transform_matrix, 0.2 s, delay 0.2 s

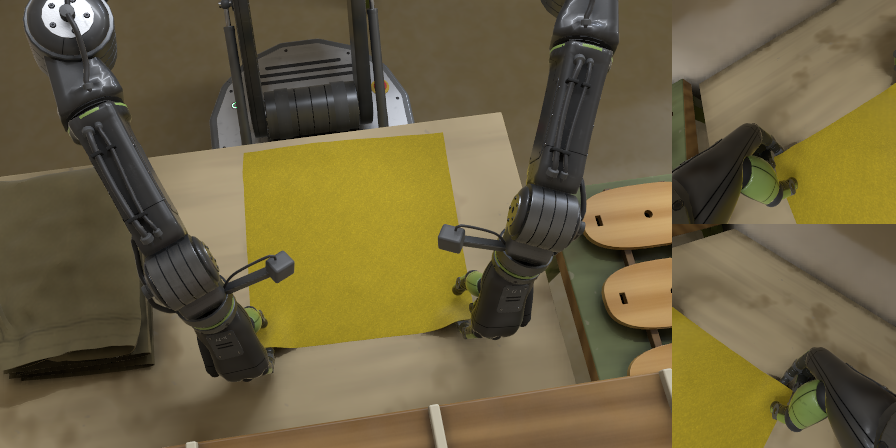R 658 -138 25, -32 21 -93, 95 10 -30, 14, tips 15 27 124, 15 67 125, 7 44 74, -10 40 66, -21 39 59. L 653 132 26, -33 -21 -92, -94 10 31, 13, tips 15 -27 124, 15 -67 125, 6 -43 74, -10 -40 66, -22 -39 59. Base. Camera 867 -74 931, -37 6 -93, 15 99 0
right matrix: -0.027 0.948 -0.319 0.658 0.974 0.097 0.206 -0.138 0.226 -0.305 -0.925 0.025; gripper: 0.014; thumb: 0.015 0.027 0.124; index: 0.015 0.067 0.125; middle: 0.007 0.044 0.074; ring: -0.010 0.040 0.066; little: -0.021 0.039 0.059
left matrix: -0.029 -0.944 -0.329 0.653 -0.973 0.102 -0.206 0.132 0.228 0.314 -0.922 0.026; gripper: 0.013; thumb: 0.015 -0.027 0.124; index: 0.015 -0.067 0.125; middle: 0.006 -0.043 0.074; ring: -0.010 -0.040 0.066; little: -0.022 -0.039 0.059
base: 0.000 0.000 0.000

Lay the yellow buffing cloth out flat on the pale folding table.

right matrix: -0.060 0.981 -0.186 0.676 0.969 0.102 0.224 -0.158 0.239 -0.167 -0.957 0.028; middle: 0.006 0.043 0.074; ring: -0.010 0.041 0.066; little: -0.021 0.039 0.060
left matrix: -0.064 -0.978 -0.196 0.669 -0.970 0.107 -0.217 0.151 0.234 0.177 -0.956 0.027; index: 0.015 -0.067 0.126; little: -0.021 -0.039 0.059
